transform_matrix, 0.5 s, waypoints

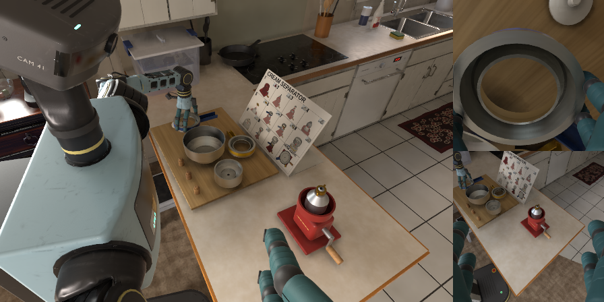R 309 -295 661, 40 75 -53, 89 -45 4, 112, tips 19 -66 131, 19 66 131, -19 66 131, -19 -66 131. L 236 671 106, 0 0 -100, 49 87 0, 112, tips 17 54 132, 19 -76 125, -19 -75 126, -19 54 133. Base. Camera 198 -347 864, 15 71 -69, 98 -21 0
right matrix: 0.206 0.893 0.400 0.309 0.489 -0.449 0.748 -0.295 0.847 0.042 -0.530 0.661; gripper: 0.112; thumb: 0.019 -0.066 0.131; index: 0.019 0.066 0.131; middle: -0.019 0.066 0.131; ring: -0.019 -0.066 0.131
left matrix: -0.871 0.492 0.001 0.236 0.492 0.871 -0.001 0.671 -0.001 0.000 -1.000 0.106; gripper: 0.112; thumb: 0.017 0.054 0.132; index: 0.019 -0.076 0.125; middle: -0.019 -0.075 0.126; ring: -0.019 0.054 0.133
base: 0.000 0.000 0.000

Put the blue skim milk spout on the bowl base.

right matrix: 0.205 0.893 0.401 0.309 0.489 -0.449 0.748 -0.296 0.848 0.043 -0.529 0.661
left matrix: -0.965 0.262 0.003 0.247 0.262 0.965 0.003 0.611 -0.002 0.004 -1.000 0.168; gripper: 0.099; thumb: 0.017 0.028 0.133; index: 0.020 -0.053 0.134; middle: -0.020 -0.053 0.134; ring: -0.019 0.041 0.135
